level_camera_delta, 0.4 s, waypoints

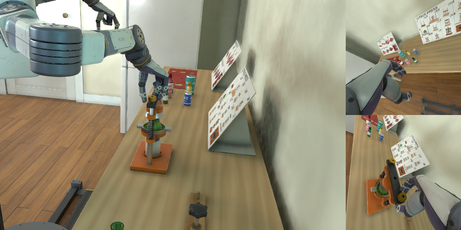R -46 363 1033, 0 100 -1, 74 1 68, 39, tips 15 20 124, 24 73 126, 6 74 125, -10 40 66, -21 39 60. L -294 253 1604, 0 100 1, -90 1 -43, 52, tips 15 -13 124, 24 -80 125, 7 -80 125, -10 -40 66, -21 -39 60. Base. Camera 636, 2 38 93, 100 -7 0

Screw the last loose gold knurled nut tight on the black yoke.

R502499500501419500500t500500500i500500500m500500500r500500500l500500500 L500500500500500500501t500500500i500500500m500500500r500500500l500500500 B500500500
